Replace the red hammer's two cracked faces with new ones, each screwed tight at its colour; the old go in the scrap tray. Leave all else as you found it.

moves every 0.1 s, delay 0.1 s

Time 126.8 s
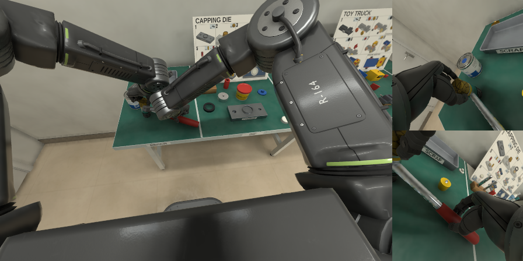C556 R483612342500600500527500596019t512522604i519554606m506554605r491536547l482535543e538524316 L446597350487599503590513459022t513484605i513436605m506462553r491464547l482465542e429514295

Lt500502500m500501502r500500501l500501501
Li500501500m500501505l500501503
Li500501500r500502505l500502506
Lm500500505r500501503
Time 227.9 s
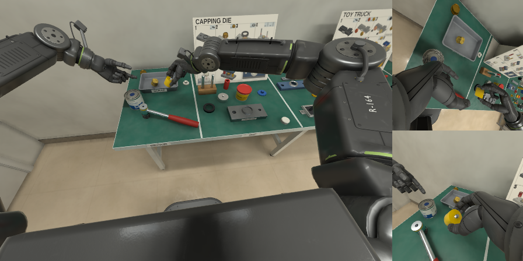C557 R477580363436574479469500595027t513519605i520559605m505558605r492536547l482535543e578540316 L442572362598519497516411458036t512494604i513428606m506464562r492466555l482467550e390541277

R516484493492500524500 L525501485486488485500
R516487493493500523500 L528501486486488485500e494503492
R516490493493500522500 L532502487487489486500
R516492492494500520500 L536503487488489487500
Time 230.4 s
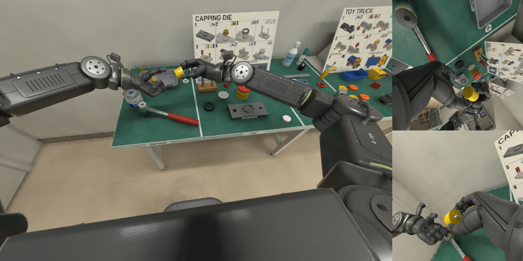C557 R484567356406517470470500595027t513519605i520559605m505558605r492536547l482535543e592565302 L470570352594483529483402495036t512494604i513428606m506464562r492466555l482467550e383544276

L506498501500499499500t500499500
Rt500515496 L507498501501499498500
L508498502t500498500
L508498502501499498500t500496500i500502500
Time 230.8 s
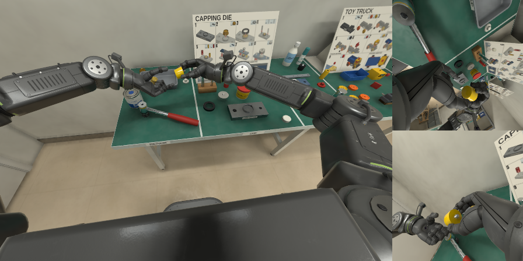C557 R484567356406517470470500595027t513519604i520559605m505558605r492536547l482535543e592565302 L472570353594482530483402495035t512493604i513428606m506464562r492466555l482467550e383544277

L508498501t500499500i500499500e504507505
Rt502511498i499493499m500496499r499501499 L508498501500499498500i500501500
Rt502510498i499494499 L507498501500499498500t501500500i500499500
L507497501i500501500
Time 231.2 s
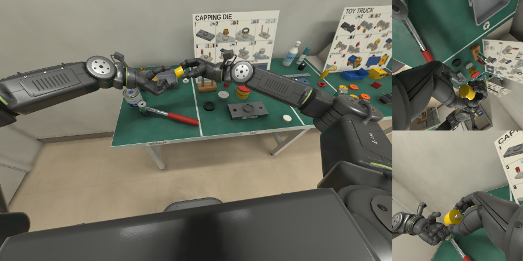C557 R484567356406517470470500595027t512519604i520559605m505558605r492536547l482535543e592565302 L474569353593480531481402494033t512491604i513428606m506464562r492466555l482467550e384544278

L507497501i500501500
L508498502
L508498502t500498500
L508498502t500493500i500505500m500500499
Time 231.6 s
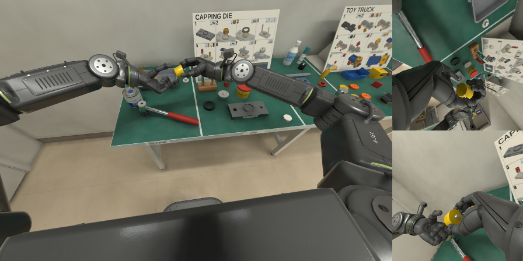C557 R484566356406517470470500595027t512519604i520559606m505558605r491536547l482535542e593564302 L476568354592479532480402494032t513491604i513429606m506464562r492466555l482467550e385544279

L507498501t500499500i500501500m500499500
L507497501i500501500
L507497501m500500501
hold
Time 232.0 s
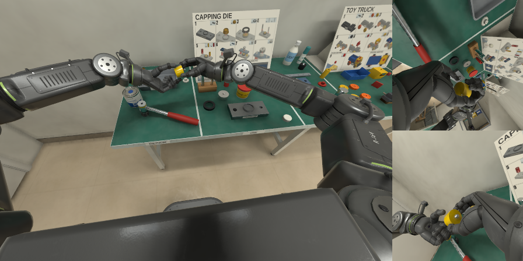C557 R484566356406517470470500595027t512519604i520559606m505558605r491536547l482535542e592564302 L479567355592479532480402494029t513489604i513431606m506463562r492466555l482467550e387544281

L504498500
hold
hold
hold
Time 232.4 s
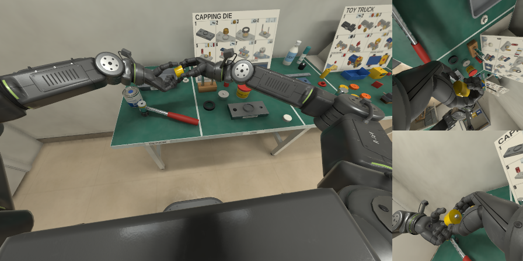C557 R484566356406517470470500595027t512519604i520559606m505558605r491536547l482535542e592564302 L480567355592479532480402494030t513490604i513431606m506463563r492466555l482467550e388543282

Lt500496500i500504500
Lt500495500i500505500
Lt500495500
Lt500496500i500506500
Lt500496500i500506500
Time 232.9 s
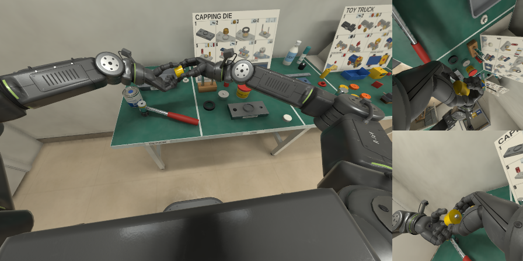C557 R484566356406517470470500595027t512519604i520559606m505558605r491536547l482535542e592564302 L480567355592479532480402494024t513486604i513436606m506463563r492466555l482467550e388543282

Lt500496500i500506500
Lt500496500i500506500
Lt500499500i500503499
Lt500493499i501508498m500500498r500500499
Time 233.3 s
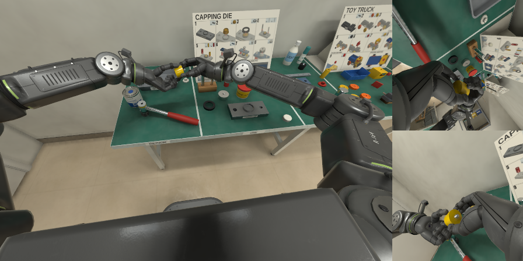C557 R484566356406517470470500595027t512519604i520559606m505558605r491536547l482535542e592564302 L480567355592479532480402494019t513483605i513441606m506464563r492466555l482467550e388543282

Lt501487497i502513496m500500497r500500497l501500498
Lt501484496i502515496
Lt501484496i502516495m500500497
Li502516496m500500497r500500498l501500498
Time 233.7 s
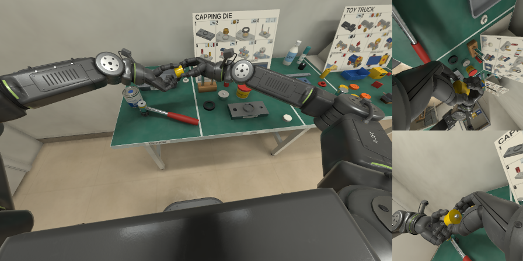C557 R484566356406517470470500595027t513519604i520559606m505558605r491536547l482535542e592564302 L480567355592479532480402494017t513482604i513442605m506463560r492466553l482467548e388543282

Lr500500498
Lm500500497r500500498l500500498
hold
Lm500500497r500500498l500500498
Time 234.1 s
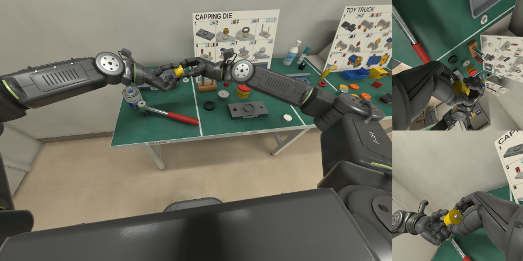C557 R484566356406517470470500595027t513519604i520559606m505558605r491536547l482535542e592564302 L480567355592479532480402494017t513482604i513442606m506463557r492466551l483467546e388543282

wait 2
Rt501507499i499496499m500498500 Lm500499498r500499499l500499499
Rt500502500i500499500m500499500
Rt500499500i500501500m500501500
Rt500499500i500502500m500501500 Lr499499499l500499499
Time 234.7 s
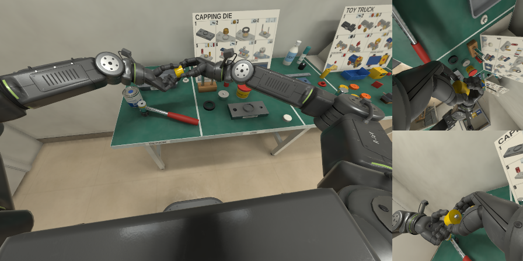C557 R484566356406517470470500595029t512518605i520560606m505558605r491536547l482535542e592564302 L480567355592479532480402494017t513482604i513442606m506462553r492465548l482466544e388543282

Rt500498500i500502500m500502500
Rt500498500i500503500m500503500
Rt500497500m500503500
Rt500499500i500502500m500503500r500499502l500500501
Rr500499503l500499503
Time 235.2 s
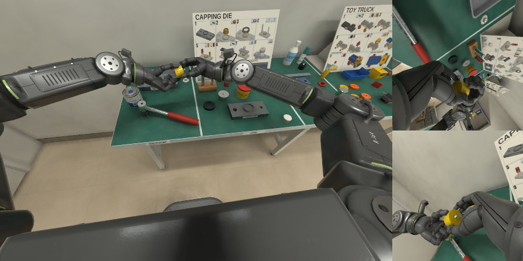C557 R484566356406517470470500595036t512515605i520563606m505562605r491536547l482535542e592564302 L480567355592479532480402494017t513482604i513442606m506462553r491465547l482466543e388543282

Rr500498506l501498506
Rt500497500i500503500m500503500r500500504
Rt500492500i500508500m500508500r500500503l500500503
Rr500500502l500500502
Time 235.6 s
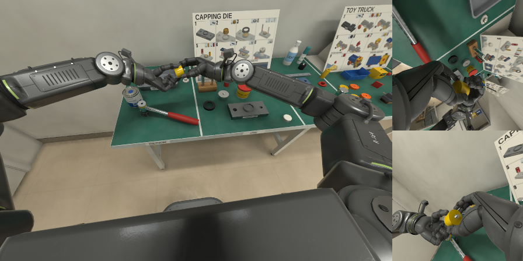C557 R484566356406517470470500595039t512513605i520566606m505565605r491535552l482533548e592564302 L480567355592479532480402494017t513482604i513442606m506462553r491465547l482466543e388543282

hold
hold
Rr500500501l500500501
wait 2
R507498501r500499501 L488501495
R514497503 L478503492e487503486
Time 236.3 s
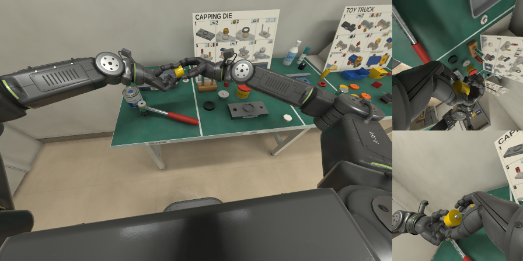C557 R484566356406517470470500595052t512507605i520572606m505571605r491535555l482533550e592564302 L480567355592479532480402494017t513482604i513442606m506462553r491465547l482466543e388543282

R519495505 L474504491502501501500
R521495506 L477504492504503503500
R519496505 L482504494506506504500
R517497505 L485502497507507506500
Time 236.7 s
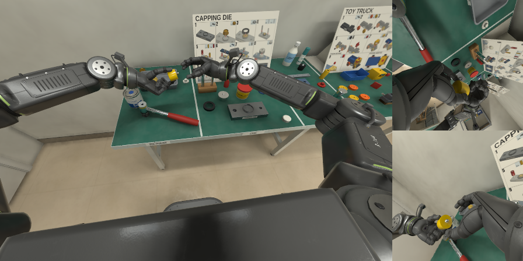C557 R489566358406517470470500595052t512507605i520572606m505571605r491534556l482533550e594566300 L474569353593479531480402492017t513482604i513442606m506462553r491465547l482466543e384545277

R511497502500500499500 L487501498508508506500t502485496r500499499l500499500
R506498500500501497500 L487501498508509507500
R502498498500502494500 L488501498509510507500
R500499497501502493500 L487501498509510508500
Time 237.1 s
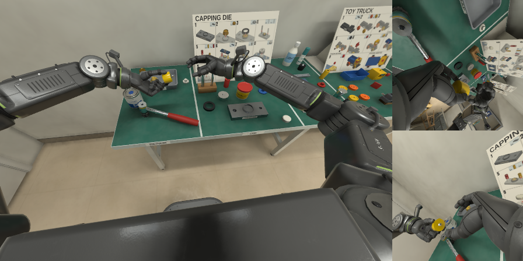C557 R493566359406518470470501595052t512507605i520572606m505571605r491534556l482533550e596567299 L469570352596483521486402486017t514482604i513442606m506462553r491464547l482465543e382546276

R500499497501502492500 L488501498510510508500
R500499497501502492500 L487501498510510508500
R500499496500503491500 L488500498510511509500
R500500495500503490500e503472502 L487500498511511509500
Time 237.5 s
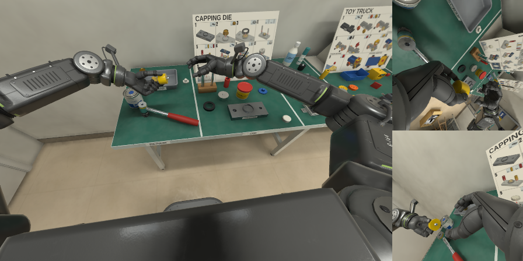C557 R493566359407526473472502596052t512507605i520572606m505571605r491534556l482533550e597561299 L465571352599490509492403477017t514482604i513442606m506462553r491464547l482465543e382547276

R500500494501503490500 L488500498511512510500
R500501493501503490500 L488500498512512510500
R499501492501503489500 L489500498512513510500
R500502492501503489500 L488499498513514511500
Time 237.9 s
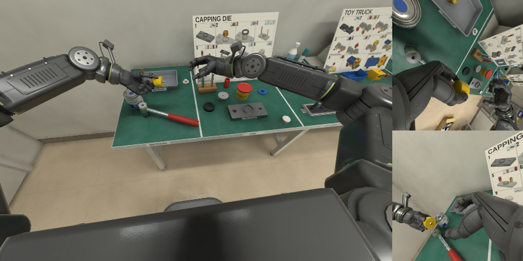C556 R498568358410535475475505597052t512507605i520572606m505571605r491534556l482533550e604554301 L466573352600500496499406466017t514482604i513442606m506462553r491464547l482465543e388548276

R499502491500503488500e499478501 L489499498513514511500
R500503491500504488500 L489499498513514512500e504494505
R499503490501504488500e498482502 L490499498514515512500
R500504489501504488500 L490499498514515512500
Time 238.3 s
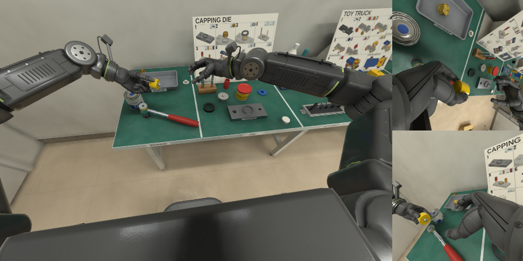C557 R498571356414546478479507598052t512507605i520572606m505571605r491534556l482533550e604549301 L463575351598513482504412453017t514482604i513442606m506462553r491464547l482465543e389547277

R499504488501504488500 L491498499515516512500
R499505487501504487500 L492498498515516512500
R499505487501504487500 L492498498515516513500
R499506487501504487500 L493498498515516513500
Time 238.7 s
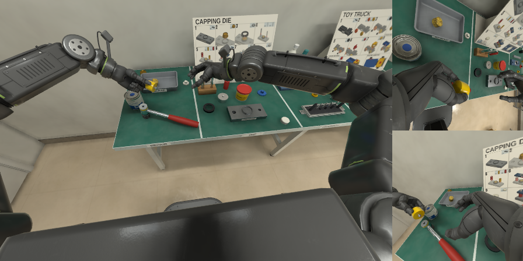C556 R498574353420557483485509598052t512507605i520572606m505571605r491534556l482533550e604546302 L459576350591530470505421439017t514482604i513442606m506462553r491464547l482465543e390546278

R498507487501504486500 L493498498516516513500
R498507487501504486500e490489506 L494498498516516513500
R498508487501504486500 L494498498516517513500e504494503
R497508487501504486500 L495499498516517514500
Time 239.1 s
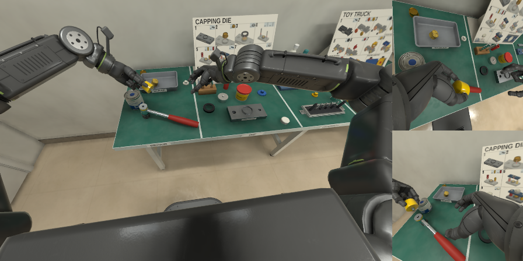C556 R498576349428569487490510599052t512507605i520572606m505571605r491534556l482533550e602544303 L457576350579548461504433426017t514482604i513442606m506462553r491464547l482465543e391544279

R497508487500504486500 L496498498516517514500
R497509487500504487500 L496499498516516513500
R497510488501504487500 L496500498515516513500
R497510489501504487500 L496500498515516513500
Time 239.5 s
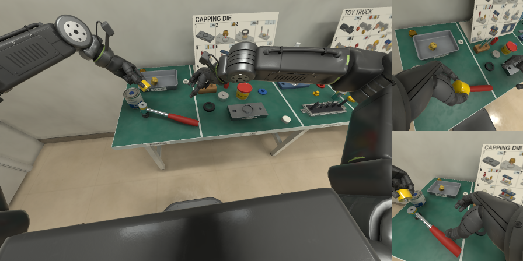C557 R493576345439579490497510599052t512507605i520572606m505571605r491534556l482533550e593537304 L450574349563565457497447415017t514482604i513442606m506462553r491464547l482465543e386539280

R497510490501504487500 L497500498515516513500
R497510491501504487500 L497500498515516512500
R497510492501504487500 L497500497514515512500
R496511493500504487500 L497501497514515512500
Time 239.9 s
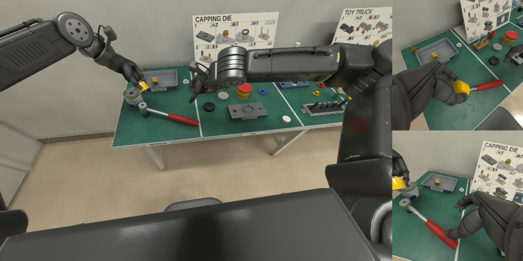C557 R492580342450586494503509600052t512507605i520572606m505571605r491534556l482533550e588535307 L448574348545580460488461409017t514482604i513442606m506462553r491464547l482465543e386537279

R496511493500503488500e477489510 L497501497514514512500
R496510494500503489500 L497502497513514511500
R496509495501503489500e476484507 L497503497513514511500
R496509496501503489500 L498504498512514510500e498497497
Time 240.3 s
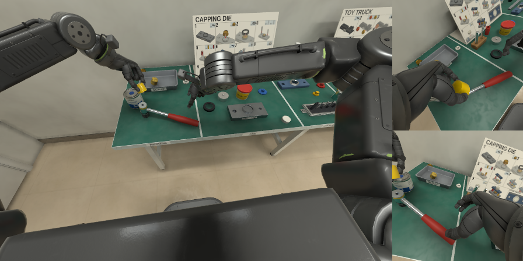C556 R496585341462592495507508599052t512507605i520572606m505571605r491534556l482533550e587533312 L451576349529590467479473406017t514482604i513442606m506462553r491464547l482465543e391538278

R496510497501503489500e474483506 L498506498512513510500
R496510498501503490500 L498507498512512510500t500486497
R496511499501503491500e474486505 L498508497511512509500
R496511499501503491500 L499508497511511509500
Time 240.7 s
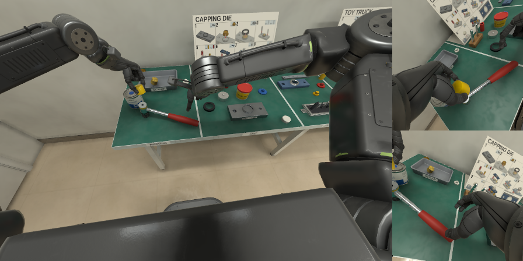C557 R490587339472596497512506599052t512507605i520572606m505571605r491534556l482533550e574527312 L445577348514596476467482407017t514482604i513442606m506462553r491464547l482465543e384536277

R495512498501503491500e472487504 L499509497510511508500
R495512498500503492500 L499509497509510508500
R496509498500502494500e480492502 L499507497506507506500
hold
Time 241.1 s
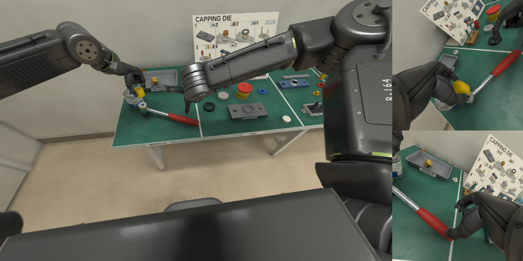C557 R489591339482598499516504599052t512507605i520572606m505571605r491534556l482533550e565524314 L444580348502599487457489410017t513482604i513443606m506462553r491464547l482465543e383537276

L501501499
hold
R501500499
hold
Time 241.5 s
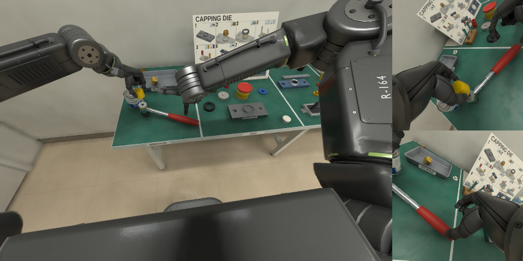C557 R488592339485599499517504599052t512507605i520572606m505571605r491534556l482533550e563522314 L444581348499599489454490412017t513482604i513443606m506462553r491464547l482465543e383537275

hold
hold
R501500499
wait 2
R499505499500501498500e492499501 L500502498503503502500
R497509499500501496500 L500506498506506504500
R495512499501502494500e477495502 L499509498508508506500
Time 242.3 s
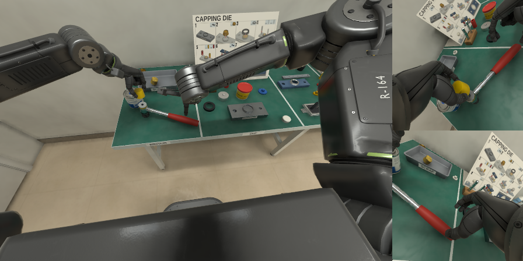C557 R488593339486599499517504598052t512507605i520572606m505571605r491534556l482533550e562522314 L444582347498600491453491412017t513482604i513443606m506462553r491464547l482465543e383537275

R495513498501502493500e473494502 L499509498508508507500
R495513499501502493500e472493501 L499509498508508507500
R495513499501502493500e472495500 L500509497508508507500
R495513499500502494500e473496500 L500509497508508506500
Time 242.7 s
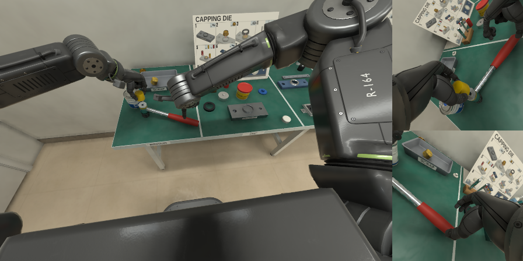C557 R487598339493600500519502598052t512507605i520572606m505571605r491534556l482533550e555521314 L443585347490600500446495416017t513482604i513443606m506462553r491464547l482465543e382538274

R496513499500502494500 L500508498507508506500
R497509499e481498500 L501505498505506504500
hold
hold
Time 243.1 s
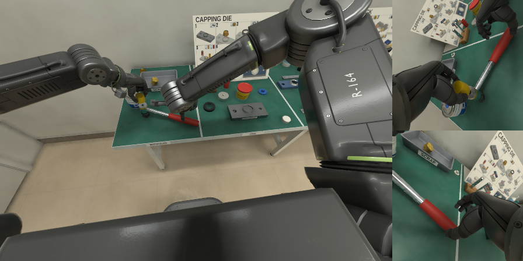C557 R486602339499600500521501598052t512507605i520572606m505571605r491534556l482533550e547520315 L443588347485599508440497420017t513482604i513443606m506462553r491464547l482465543e381539273

Lt502485497
hold
R501499499
R501500499t500501500i500499500m500499500
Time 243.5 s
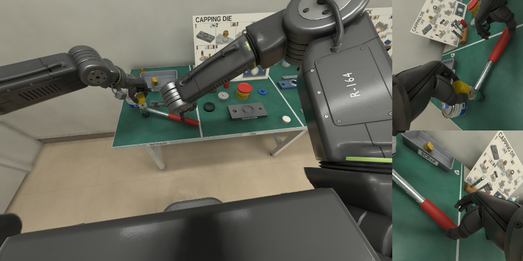C556 R491603340499600500521501598052t512507605i520572606m505571605r491534556l482533550e551520316 L448589348485598508440497420017t514482604i513443606m506462553r491464547l482465543e387540273

R501503499t501504500i499499500m500498500
R501507499t500502500m500499500
R501512499500501499500t500503500i500499500m500498500
R501515499t500508499i500496499m500495499r500500498l500500498
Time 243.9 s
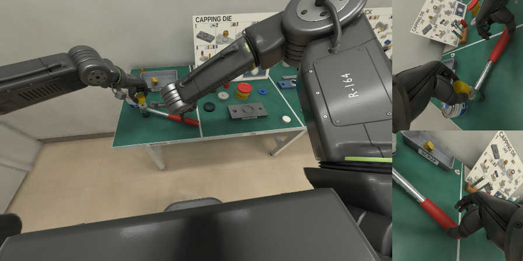C556 R491604339499600500521501598049t513509605i520571606m505570605r491534556l482533550e551521316 L448589348485598508440497420017t514482604i513443606m506462553r491464547l482465543e387540273

R501516500t500501500i500501500m500499500r501500500l501500500
R501517499501500500500i500499500
R501516499r500500501l500500501
R501513499
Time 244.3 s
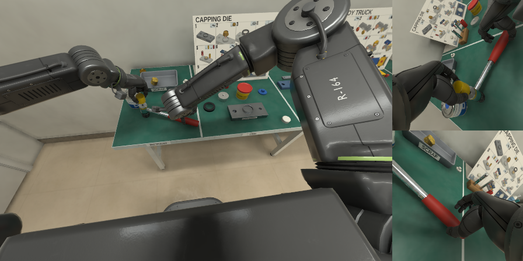C556 R491610340500600500521500598045t512511605i520570605m505568605r492534555l483533550e550524317 L448589348485598508440497420017t514482604i513443606m506462553r491464547l482465543e387540273

R501508499
R501504499
hold
hold
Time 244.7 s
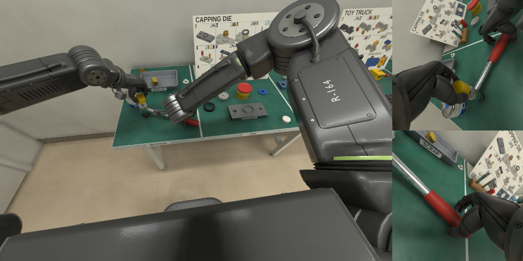C556 R491613339500600500521500598046t512510605i520569605m505569605r492534555l482533550e549527318 L448589348485598508440497420017t514482604i513443606m506462553r491464547l482465543e387540273

hold
Rt500505500i500495500m500495500
Lt500485497
Rt500505500i500495500m500495500
Rt500504500i500495500m500495500
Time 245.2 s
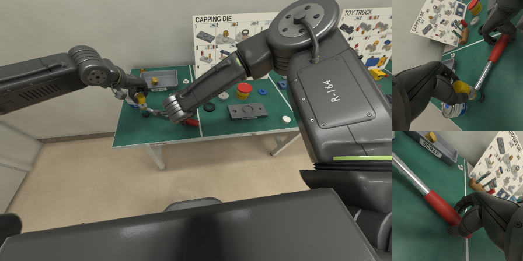C556 R491613339500600500521500598038t512514605i520565605m505564605r492534555l482533550e549527318 L448589348485598508440497420017t514482604i513443606m506462553r491464547l482465543e387540273

Rt500504500i500495500m500495500
Rt500504500i500495500m500495500
Rt500505500i500495500m500495500
Rt500505500i500494500m500495500
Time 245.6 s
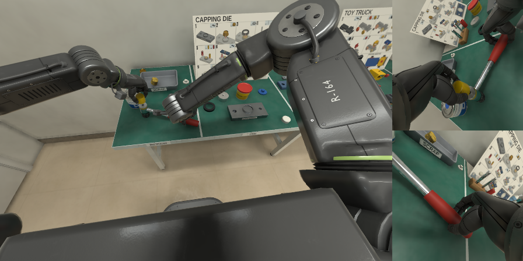C556 R491613339500600500521500598028t513518605i520559605m505559605r492534555l482533550e549527318 L448589348485598508440497420017t514482605i513443606m506462553r491464547l482465543e387540273

Rt500500499i500494500m500495500
Rt500505499i500498499m500499499
Rt501513497i499496498m500496498r500500498l500500498
Rt502520495i499494498m500494497l501500498
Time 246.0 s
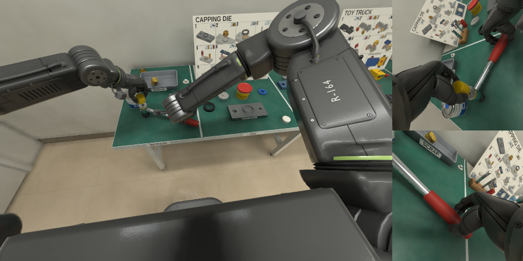C556 R491613340500600500521500598025t513518605i520556606m505556605r492534555l482533550e549527318 L448589348485598508440497420017t514482605i513443606m506462553r491464547l482465543e387540273

Rt502520494i499492497m500493497r500500497
Ri499491497m499492497l501500498
Rt502518495i499490497r500500498
Rr500500498l500500498
Rr500500498l500500498
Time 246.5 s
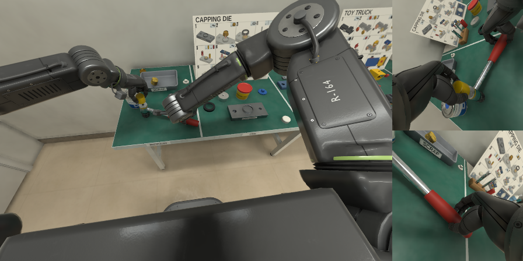C556 R491613339500600500521500598022t513521604i520556605m505556605r492534552l483533547e549527318 L448589348485598508440497420017t514482605i513443606m506462553r491464547l482465543e387540273

hold
Ri499491498r500500498l500500498
R501500500
R501501500
R501502500r500501498l500501499
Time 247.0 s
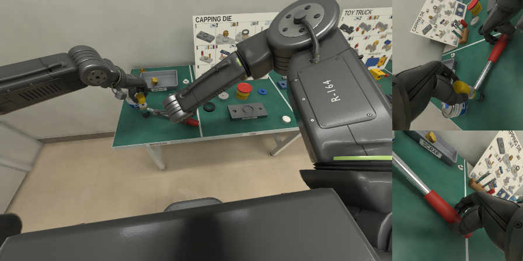C556 R491612340500600500521500598022t513521604i520556605m505556605r492533549l482533544e549527318 L448589348485598508440497420017t514482605i513443606m506462553r491464547l482465543e387540273

hold
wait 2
R501502499
hold
hold
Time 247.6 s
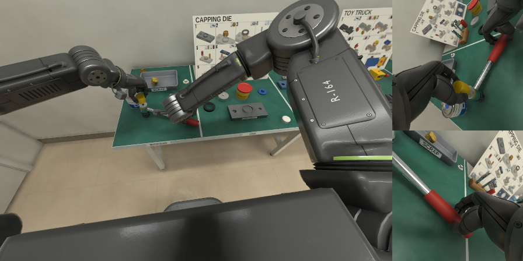C556 R491613340500600500521500598022t513521604i520556605m505555605r492534548l482534543e549527318 L448589348485598508440497420017t514482605i513443606m506462553r491464547l482465543e387540274

hold
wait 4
L501500500501497500500
R501503500 L501502500502493500500
L501503501503488499500
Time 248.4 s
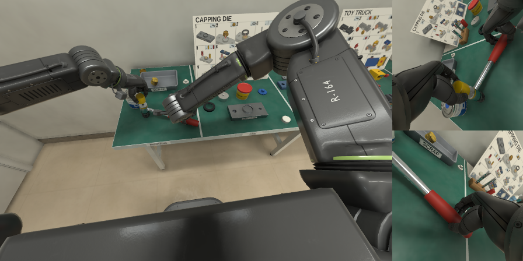C556 R491613340500600500521500598022t513521604i520556605m505555605r492534548l482534543e549527318 L448589348485598509441498419017t514482605i513443606m506462553r491464547l482465543e387540273

R501502499 L501504501503485499500
L501505502504483499500
L501505502504481499500
L501505501504481498500
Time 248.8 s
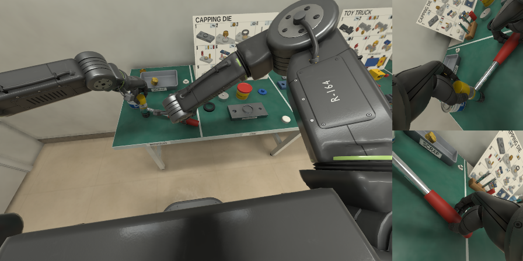C556 R491613340500600500521500598022t513521604i520556605m505555605r492534548l482534543e549527318 L448591349484598509455501411017t514482605i513443606m506462553r491464547l482465543e387541274

L501504501504482498500
L501504501504484499500
L501503501503487499500e505500506
L501502500502491500500
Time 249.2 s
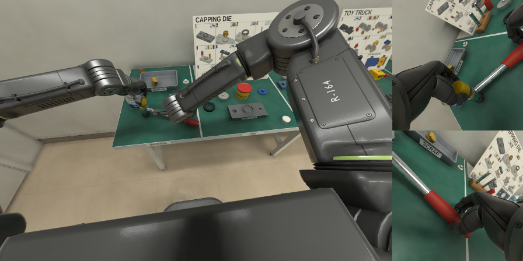C556 R491613340500600500521500598022t513521604i520556605m505555605r492534548l482534543e549527318 L448592349484598510473506404017t514482605i513443606m506462553r491464547l482465543e388543276

hold
L501499500501498500500
hold
hold
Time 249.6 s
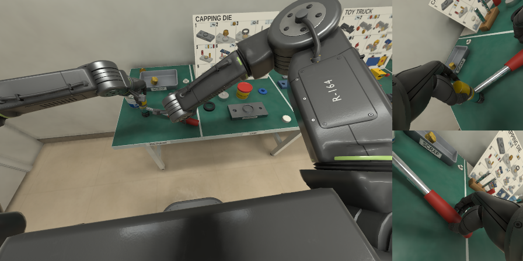C557 R486611339500600500522500598022t513521604i520556605m505555605r492534548l482534543e544525316 L443591349484598511478507403017t514482605i513443606m506462553r491464547l482465543e383541277

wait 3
L500500500
Rt501518495i498490497r500501499l500501499
hold
L500501499
hold
L501501499
L501501500
